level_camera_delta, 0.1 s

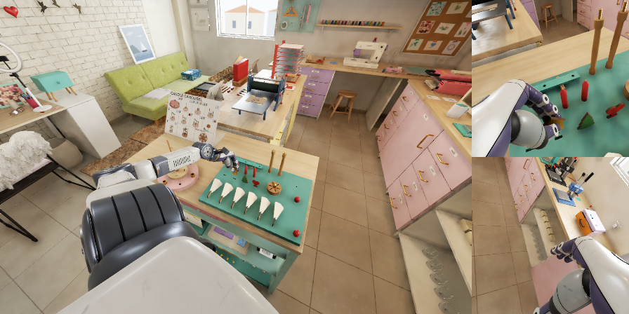R 446 298 104, 0 100 0, 93 0 38, 96, tips 15 -12 123, 21 106 124, 4 106 125, -13 107 122, -28 104 102. L -8 631 607, 39 90 -19, -44 0 -90, 0, tips 15 -39 124, 24 -53 125, 6 -54 125, -10 -41 58, -21 -40 53. Head 51 42. Camera 721, 0 67 74, 100 0 0

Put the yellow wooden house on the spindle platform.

R500500500 L492458514500500500501t502487494i498507497m500505497r499499498l500499498
